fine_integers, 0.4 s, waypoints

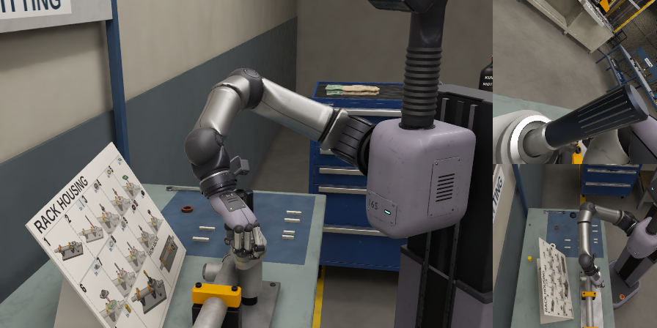R 443 26 137, 0 0 -100, -18 98 0, 17, tips 13 18 90, 14 60 91, 5 36 60, -8 34 53. Base. Camera 782 760 572, -41 -86 -31, -90 43 -1
44322,2608,13679,-2892,31268,75,1745,1349,1833,9049,1393,6042,9106,507,3634,6033,-838,3384,5296,0,0,0

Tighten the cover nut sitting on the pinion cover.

44215,2728,13656,-10905,29467,-18,1557,1407,1990,9058,1391,5919,9200,482,3666,6181,-839,3389,5566,-1,18,6
